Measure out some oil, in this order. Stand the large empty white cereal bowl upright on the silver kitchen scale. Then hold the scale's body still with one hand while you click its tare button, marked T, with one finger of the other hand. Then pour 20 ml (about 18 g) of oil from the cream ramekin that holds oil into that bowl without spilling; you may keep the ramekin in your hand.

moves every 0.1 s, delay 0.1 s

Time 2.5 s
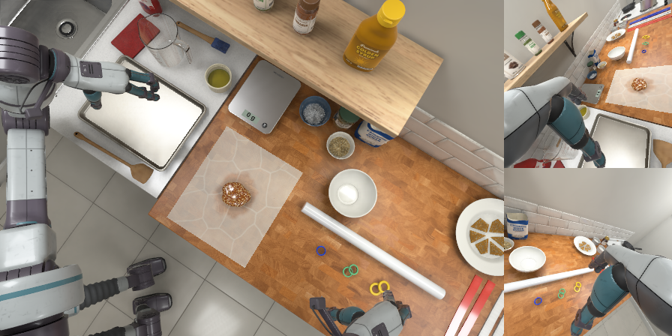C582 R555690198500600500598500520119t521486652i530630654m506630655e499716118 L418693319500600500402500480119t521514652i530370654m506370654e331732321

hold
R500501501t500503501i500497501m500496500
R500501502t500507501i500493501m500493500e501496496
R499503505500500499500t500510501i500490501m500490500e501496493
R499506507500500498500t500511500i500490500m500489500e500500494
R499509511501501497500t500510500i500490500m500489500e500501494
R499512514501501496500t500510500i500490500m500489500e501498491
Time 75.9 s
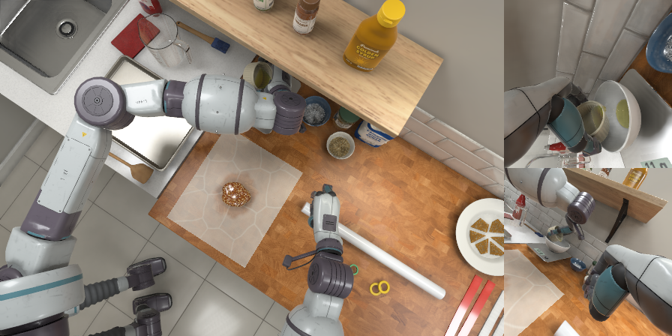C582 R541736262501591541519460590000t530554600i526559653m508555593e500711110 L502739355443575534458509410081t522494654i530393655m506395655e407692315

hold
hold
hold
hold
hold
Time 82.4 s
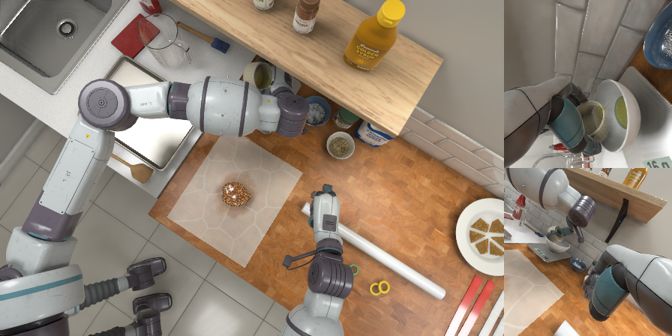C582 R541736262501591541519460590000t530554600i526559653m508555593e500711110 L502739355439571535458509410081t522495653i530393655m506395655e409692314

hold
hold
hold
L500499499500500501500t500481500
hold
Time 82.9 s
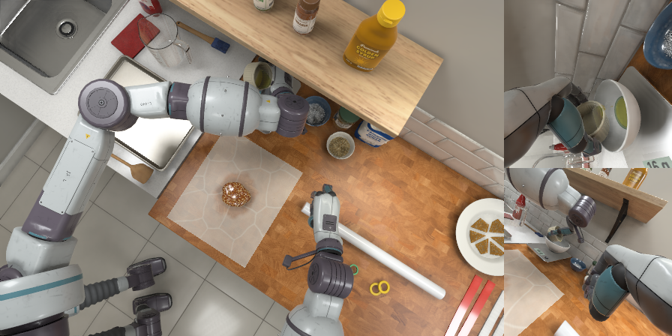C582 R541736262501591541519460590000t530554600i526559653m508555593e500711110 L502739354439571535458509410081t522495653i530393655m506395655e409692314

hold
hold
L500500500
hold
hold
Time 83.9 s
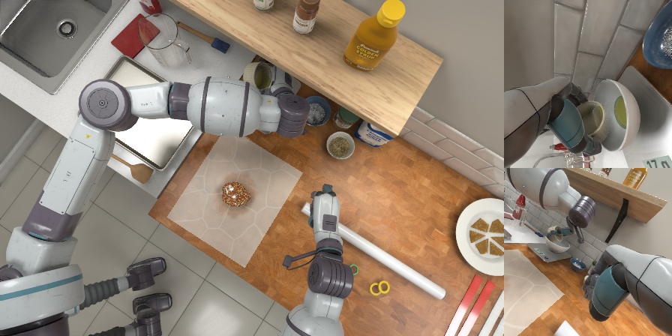C582 R541736262501591541519460590000t530554600i526559653m508555593e500711110 L502739354438570535458509410081t522495653i530393655m506395655e410692314

hold
hold
hold
hold
hold
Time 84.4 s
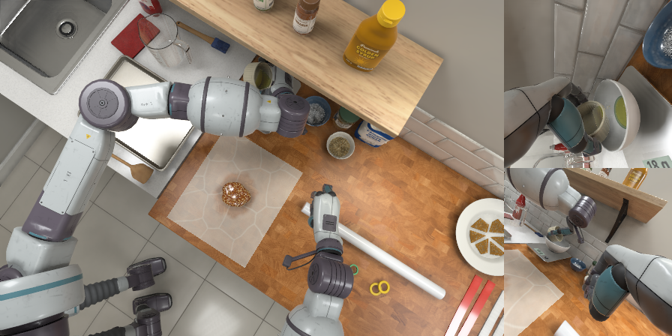C582 R541736262501591541519460590000t530554600i526559653m508555593e500711110 L502739354438570535458509410081t522495653i530393655m506395655e410692314

L501499500500500501500
hold
hold
hold
hold
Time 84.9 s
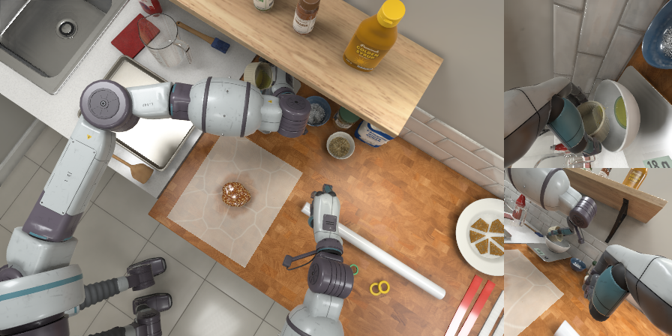C582 R541736262501591541519460590000t530554600i526559653m508555593e500711110 L502739354438570535458508410081t522495653i530393655m506395655e410692314

L499500500500500499500
hold
L499499500500500498500
L500498499499500497500
L499497499498500496500
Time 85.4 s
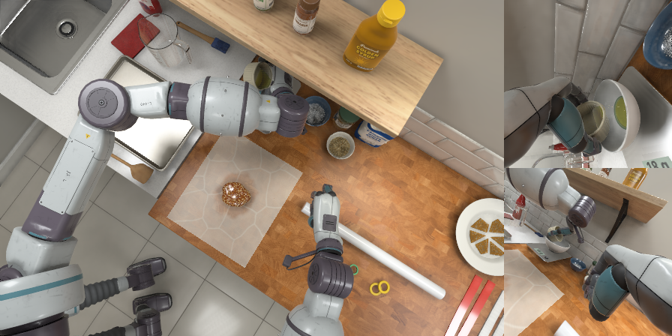C582 R541736262501591541519460590000t530554600i526559653m508555593e500711110 L502739354439571535458509410081t522495653i530393655m506395655e409692314

L499498500498500495500
L499498501498500494500
L498498501497500493500
L498498500497500491500e485505507
L498498500497500492500
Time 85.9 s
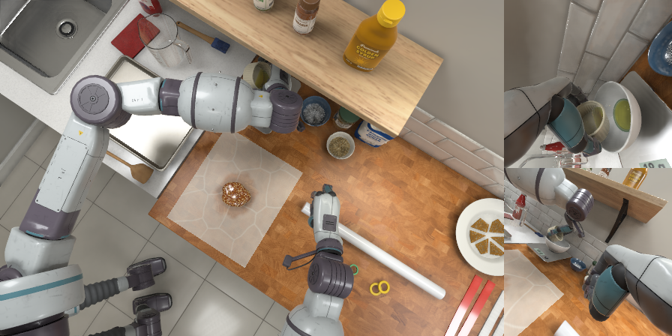C582 R541736262501591541519460590000t530554600i526559653m508555593e500711110 L502739354448579532459510409081t522495653i530393655m506395655e405692316

L498499501497500493500
L499498501497500493500
L498498501498500494500
L498498500498500495500
L499499500498500495500
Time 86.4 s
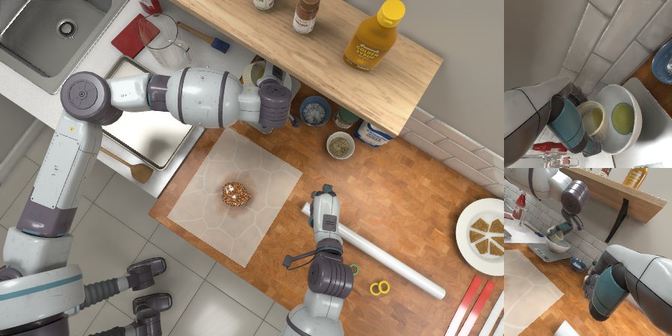C582 R541736262501591541519460590000t530554600i526559653m508555593e500711110 L501739355459587528460511409081t522495653i530393655m506395655e398694319

L500499500498500496500
L500499500499500498500
hold
hold
hold
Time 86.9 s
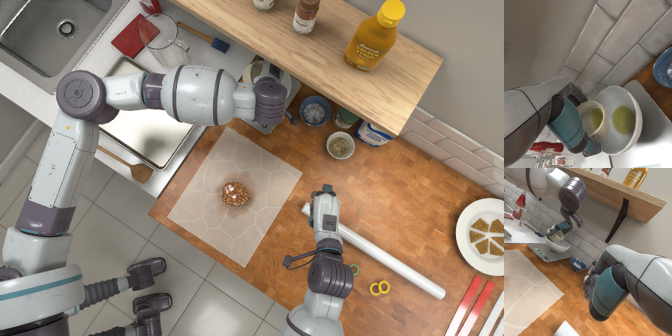C582 R541736262501591541519460590000t530554600i526559653m508555593e500711110 L501739355463589527461511409081t522495653i530393655m506395655e395694320

hold
hold
hold
hold
L500499499500500499500
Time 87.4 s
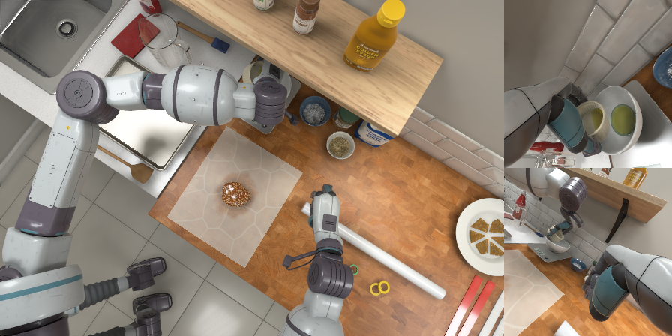C582 R541736262501591541519460590000t530554600i526559653m508555593e500711110 L501739355463589527461511409081t522495653i530393655m506395655e395694320

hold
L499499500500500499500
L499499501499500499500
L499499501499500498500
L499498500499500498500
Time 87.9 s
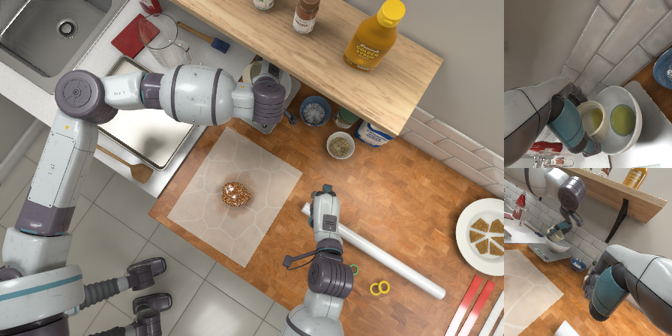C582 R541736262501591541519460590000t530554600i526559653m508555593e500711110 L501738355465590526461511409081t522495653i530393655m506395655e395694320

L499498500499500497500
L499498500499500497500
L498498501499500496500
L498498500498500495500
L498498500498500495500t501481500
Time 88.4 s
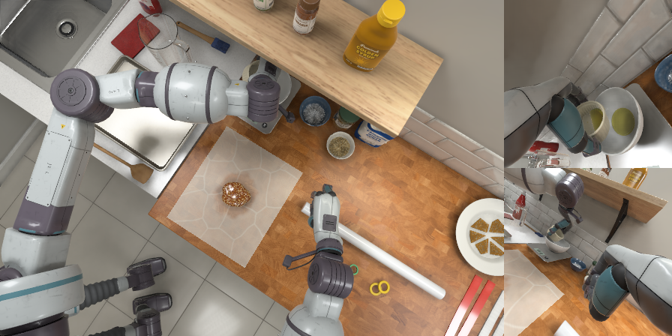C582 R541736262501591541519460590000t530554600i526559653m508555593e500711110 L501738355470592524461512408081t522495653i530393655m506395655e391695321

L497498501498500495500
L496498501498500495500
L496498501498500494500
L495498502497500494500
L494497502497500494500
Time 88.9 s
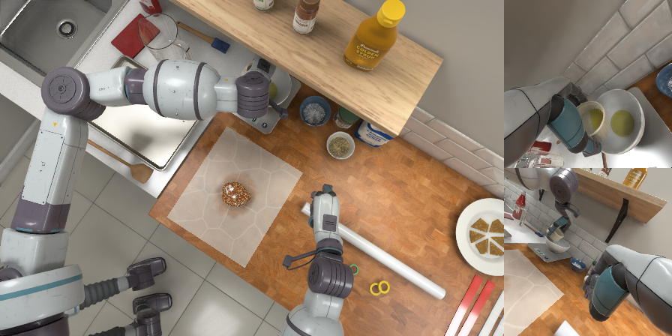C582 R541736262501591541519460590000t530554600i526559653m508555593e500711110 L500738355480596521463512408081t522495653i530393655m506395655e385696323

L493497502498500493500
L492498503498500493500
L491498504497500494500
L490498504497500494500
L490499504497500494500
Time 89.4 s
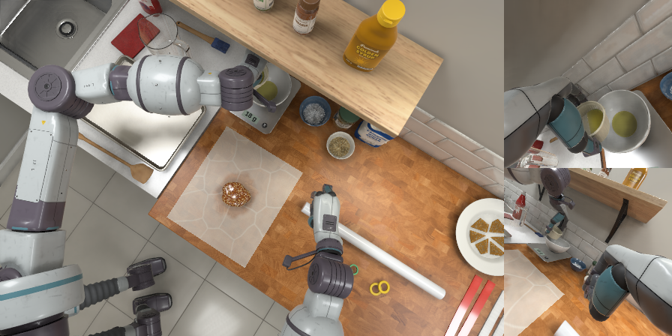C582 R541736262501591541519460590000t530554600i526559653m508555593e500711110 L496737357491598516464512408081t522495653i530393655m506395655e376698325

L489499504498500494500
L489499504498500493500
L488498504497500493500
L487498504497500494500
L487498505498500494500
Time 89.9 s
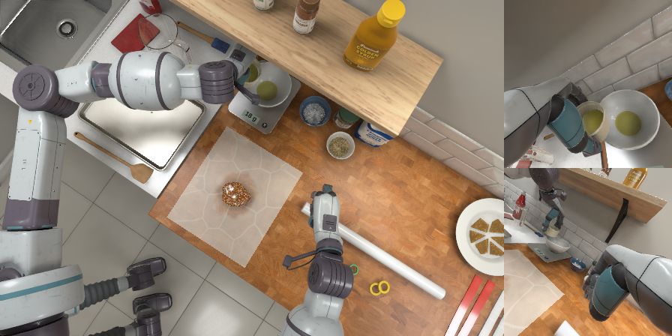C582 R541736262501591541519460590000t530554600i526559653m508555593e500711110 L490737359503599512465512407081t522495653i530393655m506395655e365700326

L487499506498500494500
L485499507498499495500
L483499507498500495500
L481500507498500496500
L480500506498500496500
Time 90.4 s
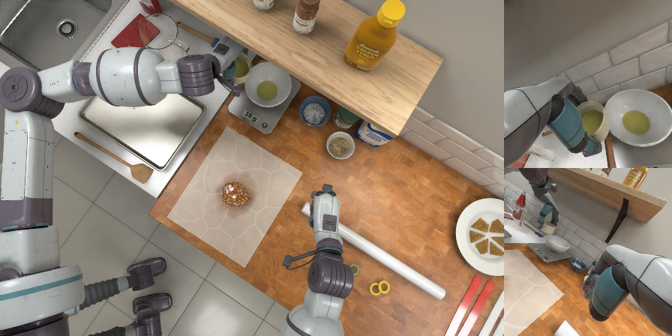C582 R541736262501591541519460590000t530554600i526559653m508555593e500711110 L483736362513599508467512407081t522495653i530393655m506395655e353704326

L481500503498500497500
L481502500499500498500
L482504498
L484506498
L486508498
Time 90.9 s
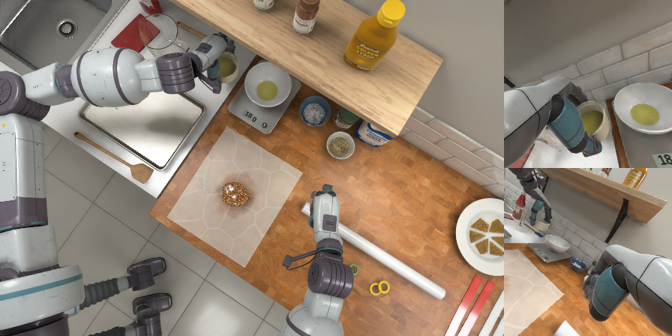C582 R541736262501591541519460590000t530554600i526559653m508555593e500711110 L473738363517598507467512406081t522495653i530393655m506395655e341707325

L488513500
L491516502
L493517503
L496517502
L498516501e496499500
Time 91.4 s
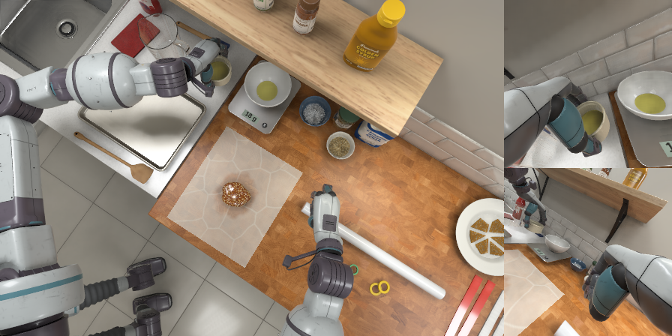C582 R541736262501591541519460590000t530554600i526559653m508555593e500711110 L468746363517598507467512406081t522495653i530393655m506395655e335710324

L500514501e498498501
L500513500e499499500
L500513499
L500510500
L500509500
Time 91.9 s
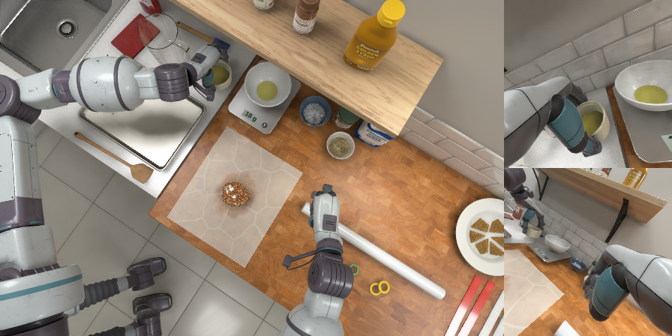C582 R541736262501591541519460590000t530554600i526559653m508555593e500711110 L468754363517598507467512406081t522495653i530393655m506395655e334710324

L500508500
L500507500
L499506500
L499504500
L500502500
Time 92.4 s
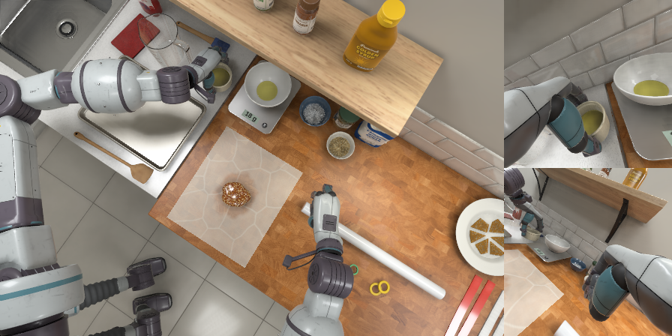C582 R541736262501591541519460590000t530554600i526559653m508555593e500711110 L467758363517598507467512406081t522495653i530393655m506395655e333710324

L500501500
hold
hold
hold
hold
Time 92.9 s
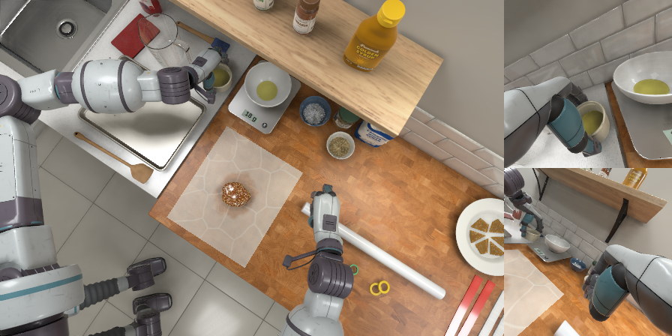C582 R541736262501591541519460590000t530554600i526559653m508555593e500711110 L467759363517598507467512406081t522495653i530393655m506395655e333710324

L500500500
L500501500
L500502500
hold
L500501499
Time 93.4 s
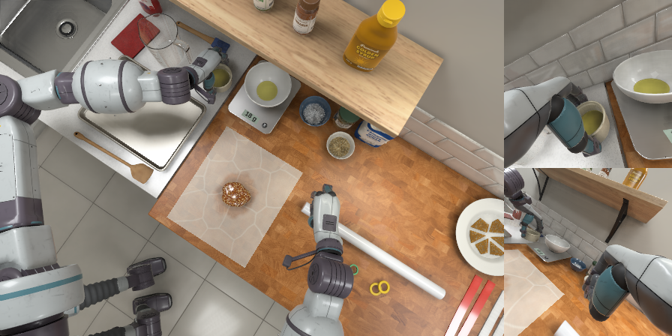C582 R541736262501591541519460590000t530554600i526559653m508555593e500711110 L467760364517598507467512406081t522495653i530393655m506395655e333710324

hold
L500501500
hold
L500501500
hold
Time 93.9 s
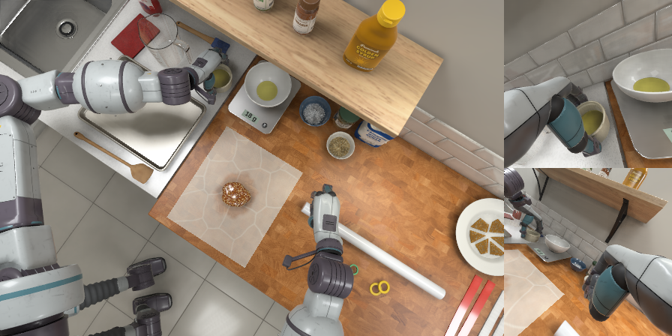C582 R541736262501591541519460590000t530554600i526559653m508555593e500711110 L468760363517598507467512406081t522495653i530393655m506395655e333710324

L500500499
L500500499
hold
L500500500
hold
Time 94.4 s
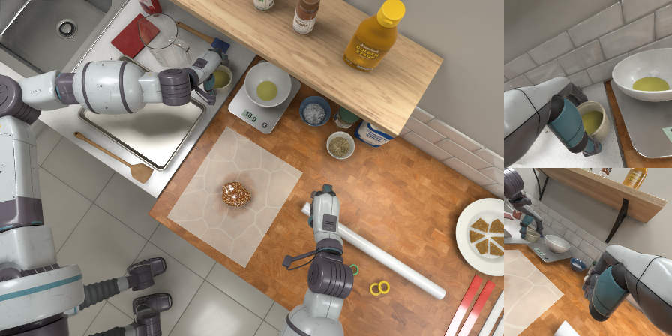C582 R541736262501591541519460590000t530554600i526559653m508555593e500711110 L468761363517598507467512406081t522495653i530393655m506395655e333710324

L500499500
hold
hold
hold
hold
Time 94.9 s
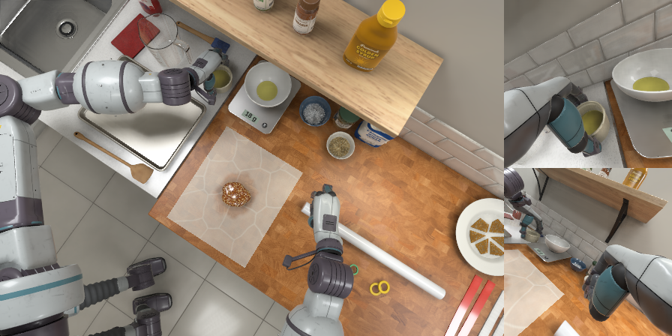C582 R541736262501591541519460590000t530554600i526559653m508555593e500711110 L468761363517598507467512406081t522495653i530393655m506395655e333710324

hold
Lt500482500i499511500
L499500500t500491500i500505500m500503499
Lt500501500i501500500m500500501
Li500499500m500499500
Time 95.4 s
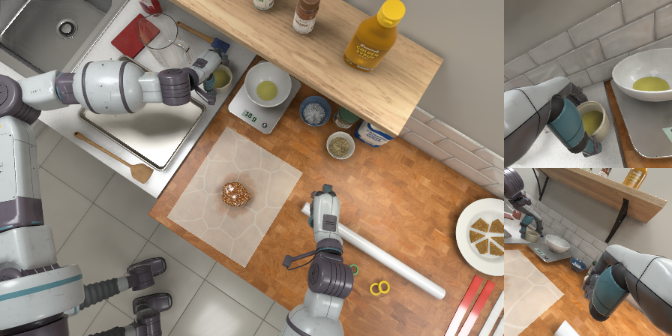C582 R541736262501591541519460590000t530554600i526559653m508555593e500711110 L467761363517598507467512406082t522495653i530392655m506394654e333710324

L500500500
Lt500501500i499499500m500499500
Lt500501500i500499500m500498500
Lt500505500i500494500m500494500
Lt500508500i500491500m500489500
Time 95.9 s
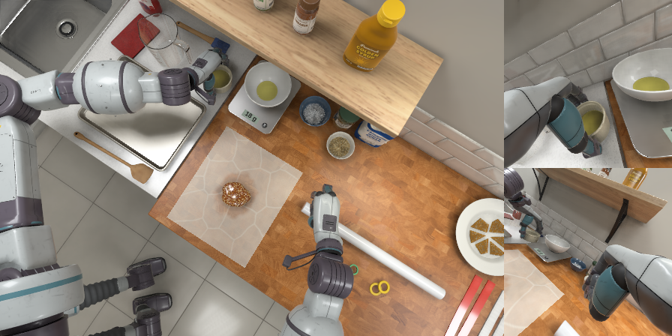C582 R541736262501591541519460590000t530554600i526559653m508555593e500711110 L467761363517598507467512406086t522498653i530390655m506392655e333710324

Lt500509500i500489500m500487500
Lt500509499i500492500m500488499
Lt500505500i500494500m500492500
Lt500502500m500496500
hold
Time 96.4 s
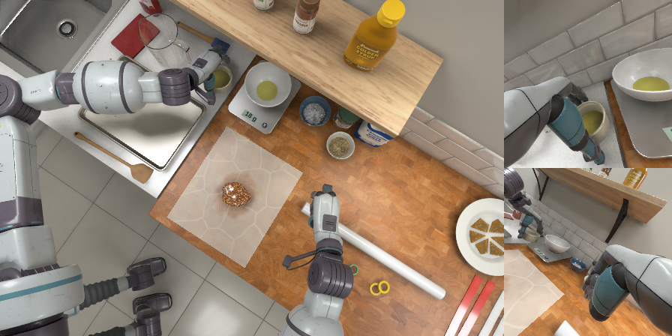C582 R541736262501591541519460590000t530554600i526559653m508555593e500711110 L467761363517598507467512406115t521511653i530376655m506375655e333710324

hold
hold
L500498500t500502500i500498500m500498500
L500495500t500504499i500495499m500495500
L500490500
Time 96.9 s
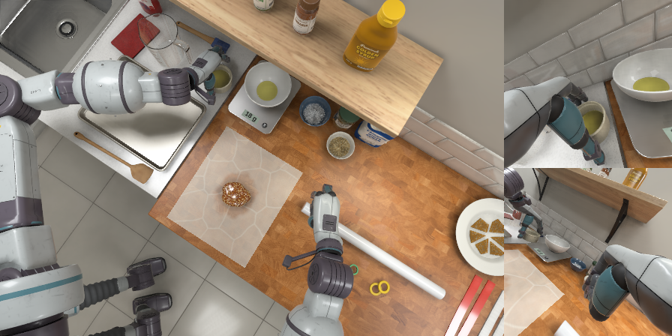C582 R541736262501591541519460590000t530554600i526559653m508555593e500711110 L467760363517598507467512406117t521511653i530373655m506374655e333710324

L500485500
L499479500
L499475500
L500474499
L499475498
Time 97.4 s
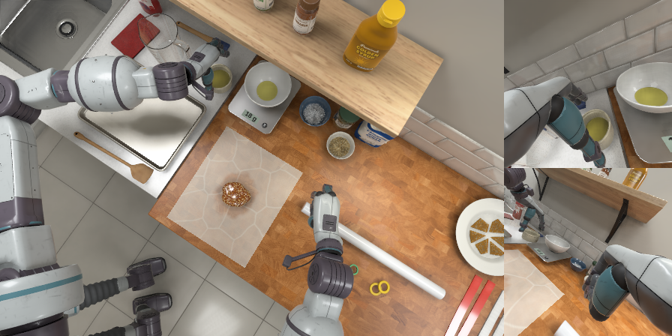C582 R541735262501591541519460590000t530554600i526559653m508555593e500711110 L467750363517598507467512406119t521513652i530372654m505370655e333710324

L495476493
L492476487
L489478483
L487481482
L487484482
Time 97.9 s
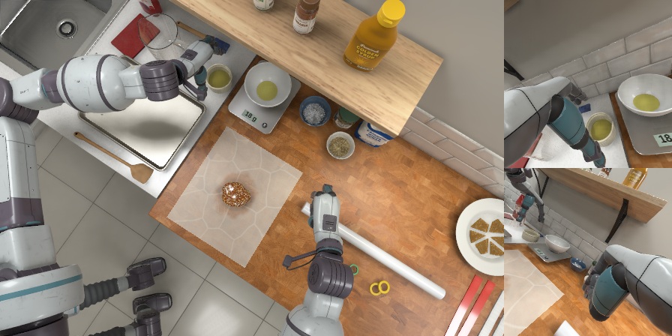C582 R541735262501591541519460590000t530554600i526559653m508555593e500711110 L463737357517598507467512406119t521514652i530372654m505370655e332710323

L488485482
L487486482
L486486481
L485488481e490501498
L485490482e490501497
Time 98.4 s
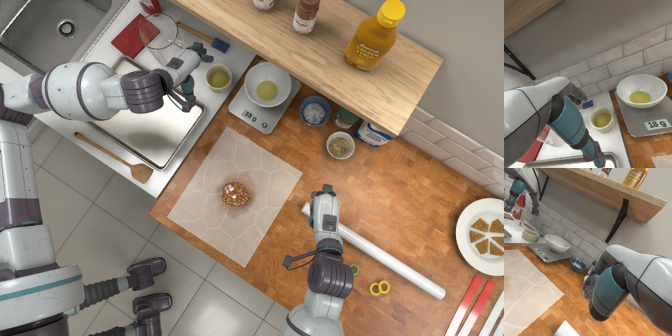C582 R541736262501591541519460590000t530554600i526559653m508555593e500711110 L456729347518598507467513406119t521514652i530372654m505370655e327712322

L487493484e492501498
L490494487
L493497492
L496497496
L498499498
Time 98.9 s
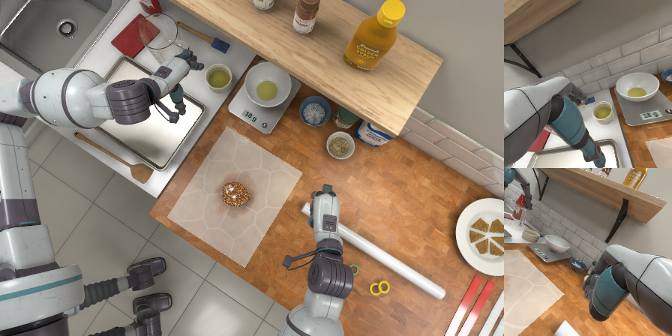C582 R541735262501591541519460590000t530554600i526559653m508555593e500711110 L450726340517598507467512406119t521514652i530372654m505370655e323713321

hold
L500500500
hold
Ri500502501
Rt499501508i499512503m500500504
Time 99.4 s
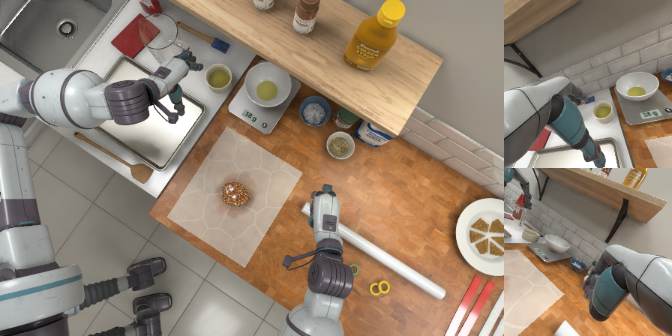C582 R541736262501591541519460590000t530554600i526559653m508555593e500711110 L450726340517598507467512406119t521514652i530372654m505370655e322713321

Rt497492533i497532506m499501524
Rt494464551i501552503m498527550
Rt493441542i503554499m498566553
Rt495443519i505536497m499564534
Ri504523495m500542510
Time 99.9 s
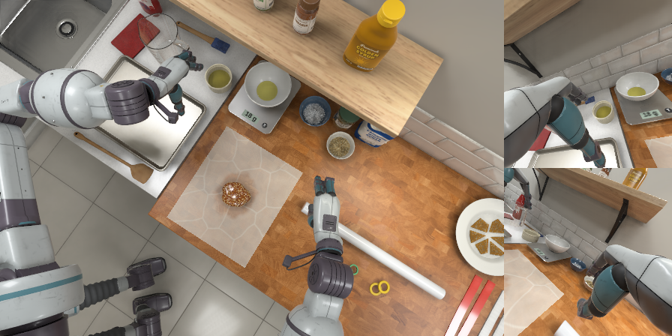C582 R541736262501591541519460590075t523510654i527614658m506598652e500711110 L450726340517598507467512406119t521514652i530372654m505370655e322713321

Rt499486497i502511497m500521500
hold
Rt500497499
hold
hold
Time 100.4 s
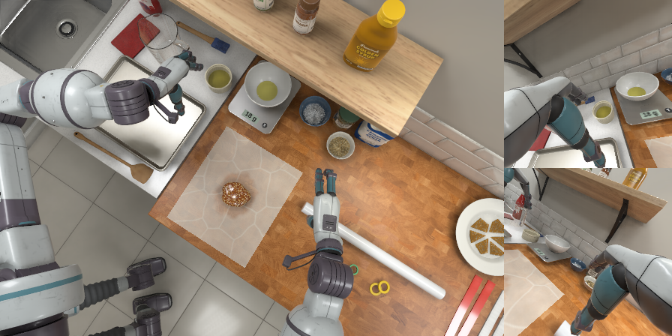C582 R541735262501591541519460590119t521486652i530630654m506630654e500711110 L450726340517598507467512406119t521514652i530372654m505370655e322713321

hold
hold
hold
hold
hold
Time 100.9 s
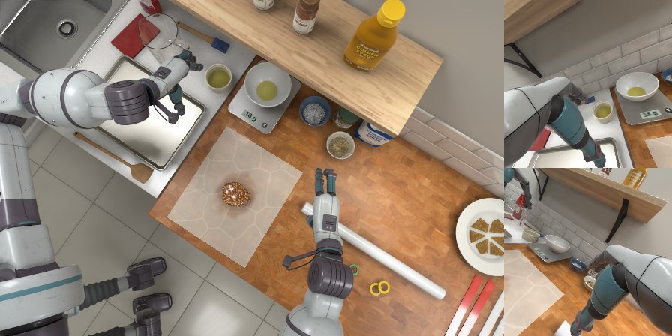C582 R541736262501591541519460590119t521486652i530630654m506630654e500711110 L450726340517598507467512406119t521514652i530372654m505370655e322713321

hold
hold
hold
hold
hold
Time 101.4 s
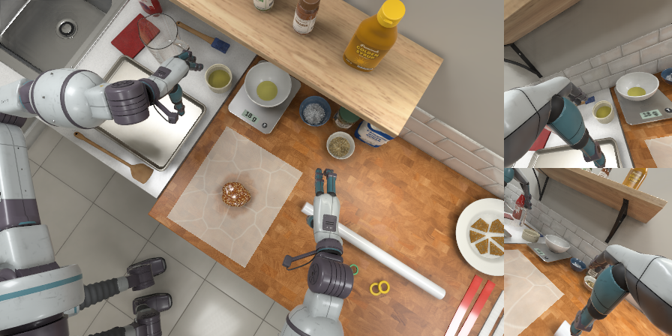C582 R541736262501591541519460590119t521486652i530630654m506630654e500711110 L450726340517598507467512406119t521514652i530372654m505370655e322713321

done
